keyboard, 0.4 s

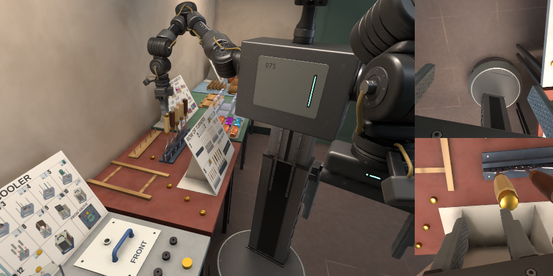R -185 448 1100, 6 100 -3, 13 2 99, 39. L 218 281 260, 0 100 0, -83 0 56, 110. Camera 747, 2 47 88, 100 -3 0

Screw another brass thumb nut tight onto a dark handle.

R> d14 f25 s100 k7 q24 l8
